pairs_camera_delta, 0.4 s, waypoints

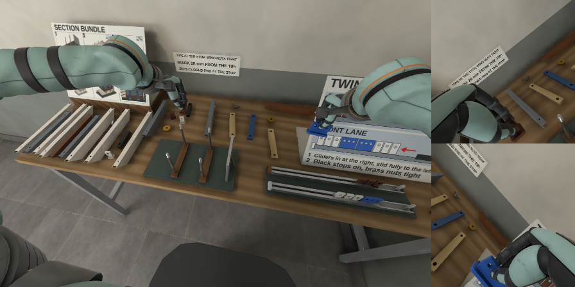R 273 -50 442, 4 58 81, 21 -80 56, 0, tips 12 34 104, 18 44 105, 3 44 104. L -98 -111 499, 22 63 75, -23 78 -58, 0, tips 13 -34 104, 18 -47 105, 3 -46 105. Base. Head 12 46. Camera 545, -2 -62 -78

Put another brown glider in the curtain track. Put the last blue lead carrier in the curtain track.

R: position x=-1 y=+0 z=+0 rotation rx=-0.1 ry=+0.1 rz=+0.0 thumb thumb_x=+1 thumb_y=+5 thumb_z=-2 index index_x=+0 index_y=-5 index_z=-2 middle middle_x=+0 middle_y=-2 middle_z=-1 | L: position x=-1 y=+0 z=+1 rotation rx=+0.1 ry=+0.2 rz=+0.3 grip=+1 thumb thumb_x=+3 thumb_y=-9 thumb_z=-3 index index_x=+0 index_y=+6 index_z=-2 middle middle_x=+0 middle_y=+4 middle_z=-2 | base forward=-22 left=-104 turn_left=+0.1 | head pan=+0.2 tilt=-0.1
